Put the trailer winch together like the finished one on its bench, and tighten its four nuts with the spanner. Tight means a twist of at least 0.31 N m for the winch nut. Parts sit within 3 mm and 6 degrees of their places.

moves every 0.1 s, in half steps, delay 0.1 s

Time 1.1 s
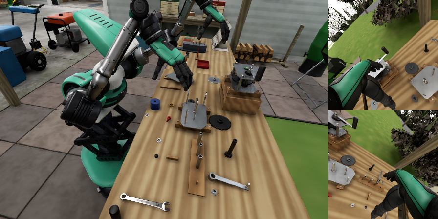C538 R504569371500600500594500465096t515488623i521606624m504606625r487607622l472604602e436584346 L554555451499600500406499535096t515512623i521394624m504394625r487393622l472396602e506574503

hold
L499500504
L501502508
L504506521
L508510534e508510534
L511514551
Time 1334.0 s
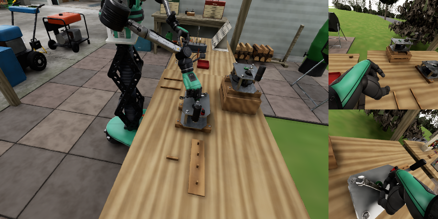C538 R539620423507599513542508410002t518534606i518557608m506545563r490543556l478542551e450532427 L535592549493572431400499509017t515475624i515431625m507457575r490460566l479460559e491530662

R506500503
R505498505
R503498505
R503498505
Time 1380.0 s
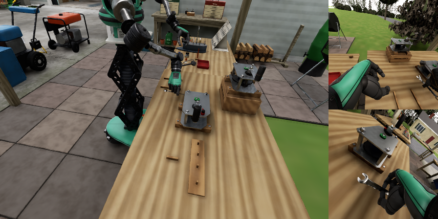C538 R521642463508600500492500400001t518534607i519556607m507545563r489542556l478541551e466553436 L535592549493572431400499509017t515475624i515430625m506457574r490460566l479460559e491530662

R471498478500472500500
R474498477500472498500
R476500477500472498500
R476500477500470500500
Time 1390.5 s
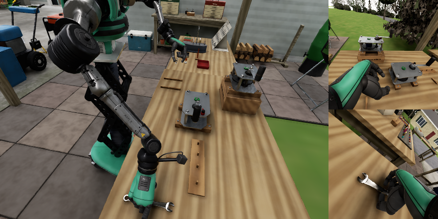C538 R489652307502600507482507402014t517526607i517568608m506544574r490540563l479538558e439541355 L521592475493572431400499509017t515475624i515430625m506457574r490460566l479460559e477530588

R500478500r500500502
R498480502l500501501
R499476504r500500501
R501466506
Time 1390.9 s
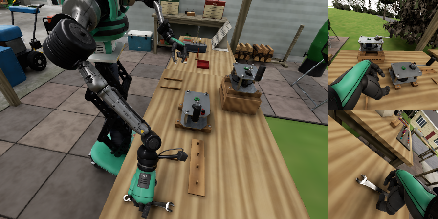C538 R489648307502600507482507402014t517526607i517568608m506544574r490540565l479539559e437539354 L521592475493572431400499509017t515475624i515430625m506457574r490460566l479460559e477530588

R504452513
R505442519t500501500i500499500
R507440530499500496500
R509444540499500494500
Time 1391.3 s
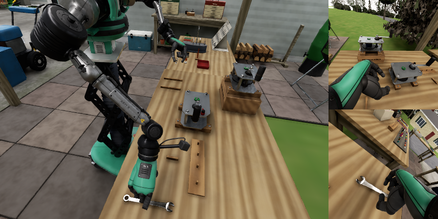C538 R490637310502600506482507402014t517527607i517567608m506544574r490540566l479539560e434532353 L521592475493572431400499509017t515475624i515430625m506457574r490460566l479460559e477530588

R508460534499500496500
R505482517
hold
hold
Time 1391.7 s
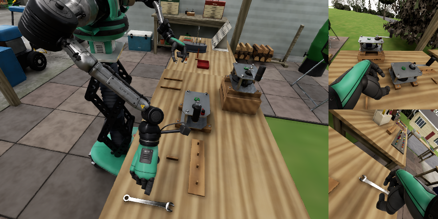C538 R491631315505600505482506402013t517527607i517567608m506544574r490540566l479539560e430526352 L521592475493572431400499509017t515475624i515430625m506457574r490460566l479460559e477530588

hold
hold
R507484528499502494500
R514470555496502489500t500502499i500497499m500500499r500500499l500500499
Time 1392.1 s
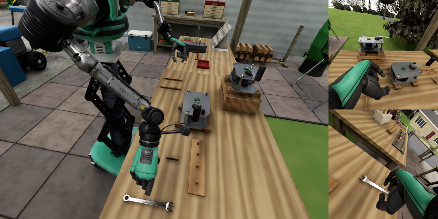C538 R491631315505600505482506402013t517527607i517567608m506544574r490540566l479539560e430526352 L521592475493572431400499509017t515475624i515430625m506457574r490460566l479460559e477530588

R520464571494502489500t500501500i500498500m500499500r501500500l501500500
R522464571494502489500t500501500i500499500m500499500
R522466571494502487500t500503499i500497499m500500498r500500499l500500499
R520468571496502487500t500504500i500496500m500501500r500500501l499500500
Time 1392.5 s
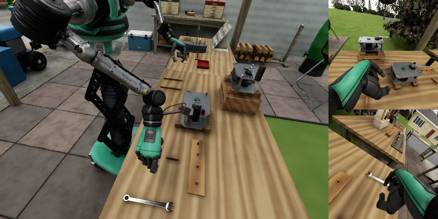C538 R496624330514599501481504402011t517528606i517565608m506543574r491540566l479539559e428522352 L521592475493572431400499509017t515475624i515430625m506457574r490460566l479460559e477530588

R522468571496502489500t500503500i500498500
R522466571496502489500t500501500i500498500m500500501r499500500l501500500
R522468571494502487500t500499500i500498500m500500501r499500500l501500500
R522470569494502487500t500503500i500496500
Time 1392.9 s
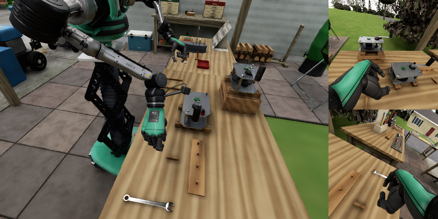C538 R500617344522597497479502402006t517532606i518562608m506543574r490540566l479539559e427521352 L521592475493572431400499509017t515475624i515430625m506457574r490460566l479460559e477530588

R526474570496502489500
R528476570496502489500t500501500i500499500r501500500
R532482571496502489500t501502498i501497498m500500498r501500498l500500499
R536490570498502489500t500502500i500497500m500500501r501500500l500500501
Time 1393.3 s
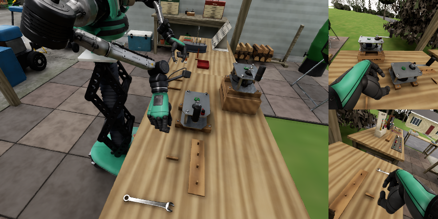C538 R507611360531595493478500402002t518534606i518559607m506543573r490540566l479539559e432527352 L521592475493572431400499509017t515475624i515430625m506457574r490460566l479460559e477530588

R540496568498502489500t500503501m500500501r500500501l500500501
R543498567498502489500t500501500i500499500m500500501r499500500l501500500
R543500563498502489500t500500501i500499500r499500500l501500500e552548514
R543502553498502491500t500499500l500499500
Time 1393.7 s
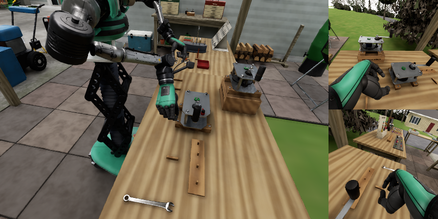C538 R514610372537592491476500403000t518536606i519557607m506543574r490540566l479539559e439535353 L521592475493572431400499509017t515475624i515430625m506457574r490460566l479460559e477530588

R540500536497502493500t500501499i500497499m500500499r500500499l500500499
R535500521t500499500i500499500m500501500r500500501l500500501
R527498507t500502499i500498499m500500499r500500499l500500499
R518500499500500498500t500501501i500501501m500500501r500500501l500500501
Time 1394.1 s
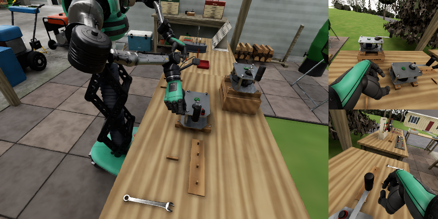C538 R523610379540591489475500403000t518536606i519555607m506544573r490540566l479539559e449542357 L521592475493572431400499509017t515475624i515430625m506457574r490460566l479460559e477530588

R509500498t500501500i500499500l501500500
Rt500503499i500497499m500500499r500500498l500501499
Rt500501500i500501500m500500501r500501500l501500500
Rm500500501r500500501l500500501
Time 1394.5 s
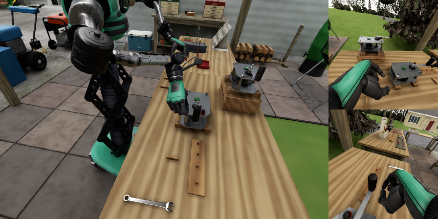C538 R524610378541590489475500403000t518539605i519554607m507543573r490540565l479539559e449543357 L521592475493572431400499509017t515475624i515430625m506457574r490460566l479460559e477531588

Ri500502501r500500501l500500501
R504500499
R509500498
R511498496
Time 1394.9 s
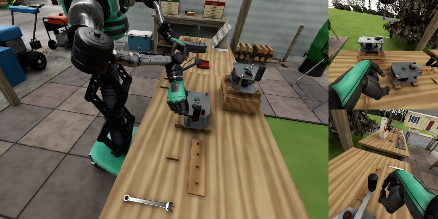C538 R525610378541591489475500403000t518538606i519556608m507543575r490540566l478539560e449543357 L521592475493572431400499509017t515475624i515430625m506457574r490460566l479460559e477531588

R511498496
R511498496
R511500498
R508500499
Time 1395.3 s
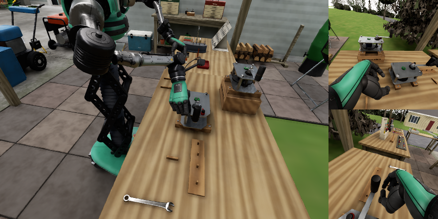C538 R527610377541591489475500403000t518538606i519556608m507543575r490540566l478539560e450543358 L521592475493572431400499509017t515475624i515430625m506457574r490460566l479460559e477531588

R506500499
R505498497
R504498499
R504500499
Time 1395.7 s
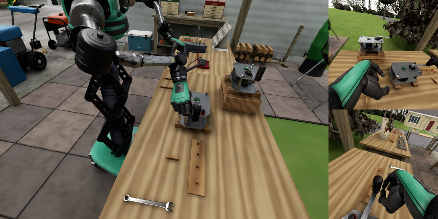C538 R528610377541591489475500403000t518538606i519556608m507543575r490540566l478539560e451544358 L521592475493572431400499509017t515475624i515430625m506457574r490460566l479460559e477531588

R504500499
R504498499
R506498499
hold
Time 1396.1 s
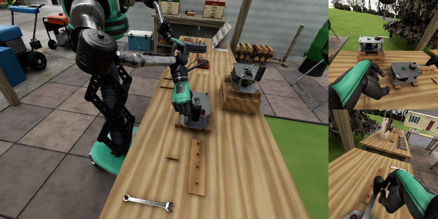C538 R529610377541591489475500403000t518538606i519556608m507543575r490540566l478539560e451544358 L521592475493572431400499509017t515475624i515430625m506457574r490460566l479460559e477531588

R504500499
R504500499
R506498499
hold
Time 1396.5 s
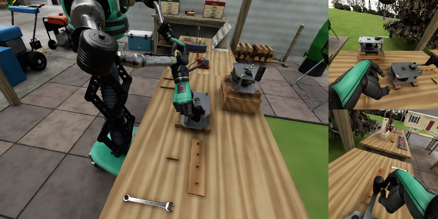C538 R530610377541590489475500403000t518538606i519556608m507543575r490540566l478539560e452544359 L521592475493572431400499509017t515475624i515430625m506457574r490460566l479460559e477531588

Ri499499499
hold
hold
R494500501
R487498502
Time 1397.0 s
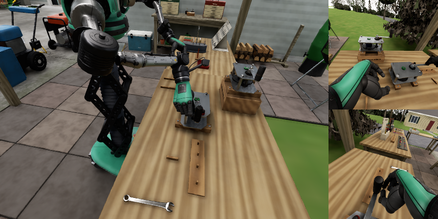C538 R530610377541590489475500403000t518538606i519556607m507543575r490540566l478539560e452544359 L521592475493572431400499509017t515475624i515430625m506457574r490460566l479460559e477531588

R477494506
R470490509
R463484512500496502500
R461478513499492504500t500497500i500504500
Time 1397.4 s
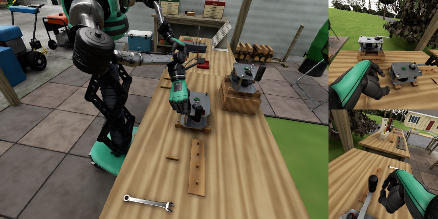C538 R526609378541590489476500403000t518538606i519556607m507543575r490540566l479539560e450543358 L521592475493572431400499509017t515475624i515430625m506457574r490460566l479460559e477531588

R469470513497486508500t500496500
R480466511494478509500t500497500
R492460513492472511500t500493501i499506500
R498458512490468512500t500497500i499503500
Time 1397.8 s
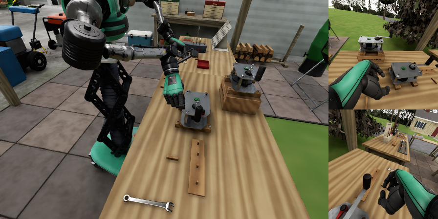C538 R520603381538592492488496401002t518535606i519560607m507543575r490540566l478539560e445539355 L521592475493572431400499509017t515475624i515430625m506457574r490460566l479460559e477531588

R504458513489466514500t500493500i499507500
R506462513491466515500t500497500i500503500
R506468513492466513500t499493500i499507500
R508476512492466513500t499497500i499502500
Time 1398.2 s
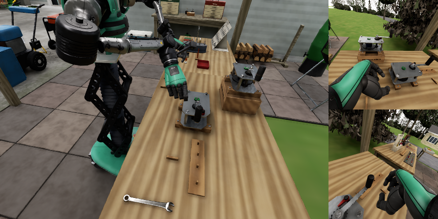C538 R520594384530595493515488402013t517527606i518567607m507543575r490540566l478539560e442535354 L521592475493572431400499509017t515475624i515430625m506457574r490460566l479460559e477531588

R512486514492466513500t499493501i499507500
R514494515491466515500t500497500i500502500
R516498515490464512500t499493500i499507500
R518498515490466512500t500498500i500502500
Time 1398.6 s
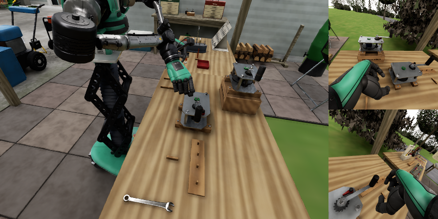C538 R522592386522597494537485408020t517522607i517572608m506543575r490540566l478539560e442534354 L521592475493572431400499509017t515475624i515430625m506457574r490460566l479460559e477531588

R516500515492466513500t499493502i499507502
R515500517492466513500t500497500i500503500
R516498515492466513500t499492506i499507506
R516498515492466513500t499496505i499503503
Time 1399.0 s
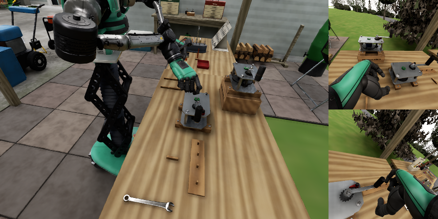C538 R525592390514599491562484423031t516515609i516579610m506543575r490540566l479539560e442534354 L521592475493572431400499509017t515475624i515430625m506457574r490460566l479460559e477531588

R516500515492466513500t499494508i499506509
R515500517490466512500i500503505
R515498517490466512500t500495507i500507510
R515498517492466513500i500503505
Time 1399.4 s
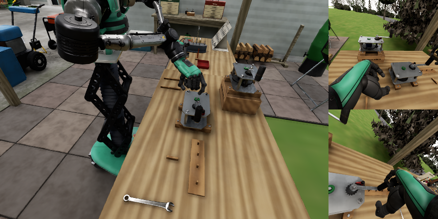C538 R528592392508599487578486439040t515509617i515585618m506543575r490540566l479539560e443535354 L521592475493572431400499509017t515475624i515430625m506457574r490460566l479460559e477531588

R515500517491466515500t500496505i500506505
R515500517491466515500t500497504i500501502
R516502515492466513500t501494503i500505502
R516508515492468511500t500498502i500500501e509496504
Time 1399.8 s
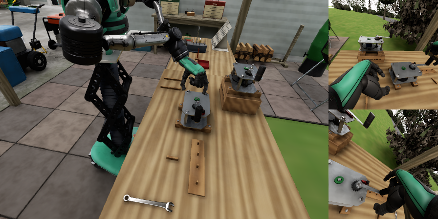C538 R531592396501598481593492464050t515503624i515592625m506543575r490540566l479539560e446536355 L521592475493572431400499509017t515475624i515430625m506457574r490460566l479460559e477531588

R514520513492470511500t500494500i500505500
R514530511494474509500t499490500i500509500
R512548510495480507500t500487498i501512498
R511552508497484506500
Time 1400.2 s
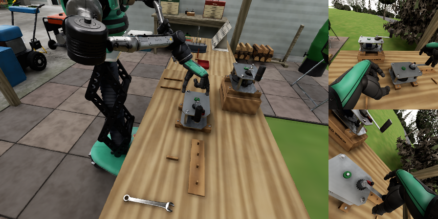C538 R534598398498597476598497482066t515491624i515602624m506543575r490540566l478539560e449537356 L521592475493572431400499509017t515475624i515430625m506457574r490460566l479460559e477530588

R509548506497488506500t500497499
R509538504497490504500i500501500
R506528503498494502500
R504516503500496500500
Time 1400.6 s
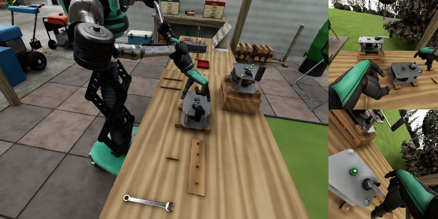C538 R536607399497597474599501489071t515488623i516606624m506543575r490540566l479539560e451540358 L521592475493572431400499509017t515475624i515430625m506457574r490460566l479460559e477530588

R502506502
hold
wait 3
R500502500
R500504500
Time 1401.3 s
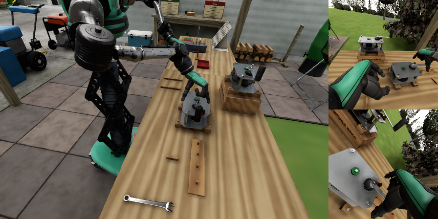C538 R536608399497597475600500490071t515488623i516606624m506543575r490540566l479539560e451541358 L521592475493572431400499509017t515475624i515430625m506457574r490460566l479460559e477530588

R498506502
R498508502
R500512502
R500512502
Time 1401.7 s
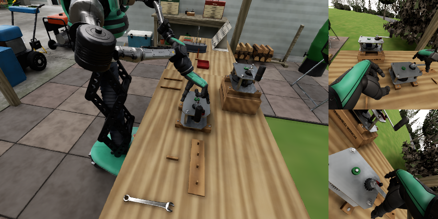C538 R536609399497597475600500490071t515488623i516606624m506543575r490540566l479539560e451541358 L521592475493572431400499509017t515475624i515430625m506457574r490460566l479460559e477530588

R500512502
R498512502
R498512502
R499510504
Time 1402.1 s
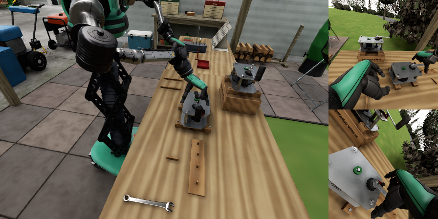C538 R536612400497597475600500490071t515488623i516606624m506543575r490540566l479539560e451543359 L521592475493572431400499509017t515475624i515430625m506457574r490460566l479460559e477530588

R499510504
R500512502
R500512502
R500512502
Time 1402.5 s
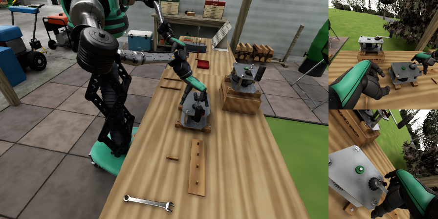C538 R536614400497597475600500490071t515488623i516606624m506543575r490540566l479539560e452544359 L521592475493572431400499509017t515475624i515430625m506457574r490460566l479460559e477530588

R500512502
R498512502
R500510502
R500510500
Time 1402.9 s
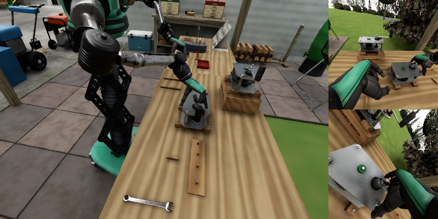C538 R536617401497597475600500490071t515488623i516606624m506543575r490540566l479539560e452545359 L521592475493572431400499509017t515475624i515430625m506457574r490460566l479460559e477530588

R500510500
R498508500
R498506500
hold
